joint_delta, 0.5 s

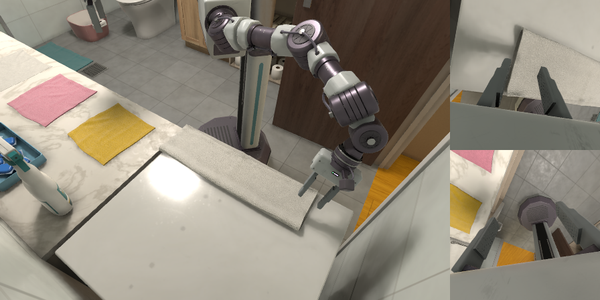R joints 149 -14 -147 72 -22 74 -165, 517 47 1077, 0 0 -100, 0 -100 0, 104. L joints 58 128 -98 46 -51 59 -98, -45 816 906, 44 18 -88, 72 -65 23, 47. Torso joints 574. Camera 245 1117 1540, -12 -62 -77, -98 18 0

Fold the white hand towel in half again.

R500501499501500500499500 L546457420467528518495490
